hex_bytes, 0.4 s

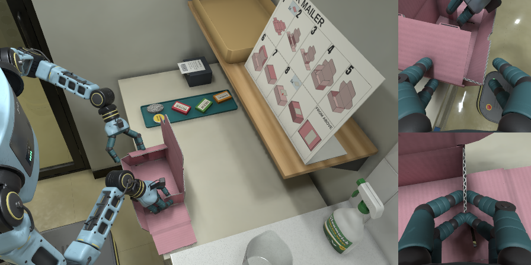R -56 1079 553, 61 79 10, 19 -2 -98, 0, tips 19 -6 128, 19 6 129, -19 6 128, -19 -4 128. L -202 1017 712, 43 65 -63, -82 -2 -58, 84, tips 19 47 131, 19 -53 130, -19 -50 131, -19 46 131. Base. Camera 1906, 4 78 63, 100 -6 0

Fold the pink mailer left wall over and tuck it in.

7FE7FF7FB800800800FFF8008008008008008008008008008008008007D07A18E5BEA7FA9AC67D80080080080084A80980081D7FC800800800800800800
